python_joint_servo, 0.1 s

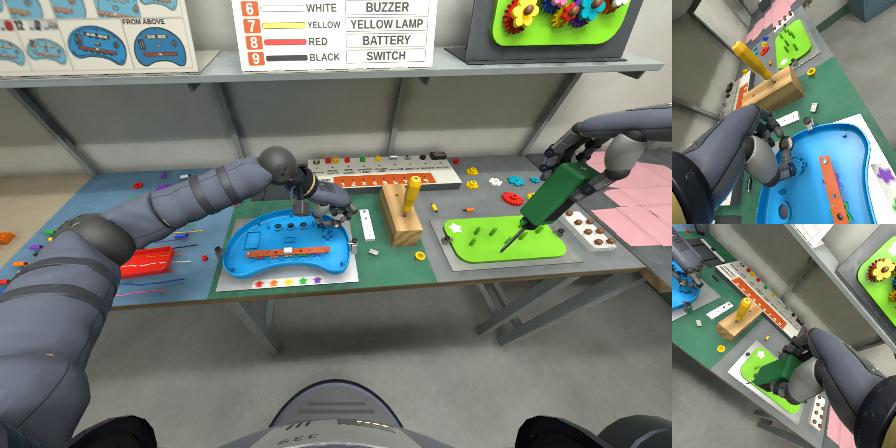R joints 115 87 -80 121 95 -85 23, 419 -361 301, -1 0 -100, 97 23 -1, 35, tips 15 21 124, 20 71 125, 3 71 125, -12 71 121, -28 67 109. L joints 71 31 -74 99 80 -60 -8, 521 1 85, 1 -3 -100, -32 95 -3, 11, tips 17 -28 107, 18 -64 108, 6 -43 69, -10 -41 61, -21 -40 55. Torso joints 605. Base. Head 0 49. Camera 128 0 533, 66 0 -75, 0 -100 0
right.servo_j([2.002, 1.523, -1.398, 2.109, 1.667, -1.480, 0.396])
right.gripper.move(0.035)
right.move_thumb(0.015, 0.021, 0.124)
right.move_index(0.020, 0.071, 0.125)
right.move_middle(0.003, 0.071, 0.125)
right.move_ring(-0.012, 0.071, 0.121)
right.move_little(-0.028, 0.067, 0.109)
left.servo_j([1.244, 0.543, -1.288, 1.723, 1.398, -1.044, -0.144])
left.gripper.move(0.011)
left.move_thumb(0.017, -0.028, 0.107)
left.move_index(0.018, -0.064, 0.108)
left.move_middle(0.006, -0.043, 0.069)
left.move_ring(-0.010, -0.041, 0.061)
left.move_little(-0.021, -0.040, 0.055)
torso.move(0.605)
base.move(0.000, 0.000, 0.000)
head.move(0.000, 0.851)

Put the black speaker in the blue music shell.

right.servo_j([2.004, 1.522, -1.397, 2.109, 1.667, -1.483, 0.397])
right.gripper.move(0.020)
right.move_thumb(0.017, 0.064, 0.106)
right.move_index(0.020, 0.047, 0.117)
right.move_middle(0.005, 0.058, 0.121)
right.move_ring(-0.012, 0.065, 0.120)
right.move_little(-0.027, 0.067, 0.109)
left.servo_j([1.211, 0.548, -1.271, 1.618, 1.537, -1.059, -0.436])
left.gripper.move(0.009)
left.move_thumb(0.017, -0.028, 0.106)
left.move_index(0.018, -0.062, 0.106)
head.move(0.002, 0.848)
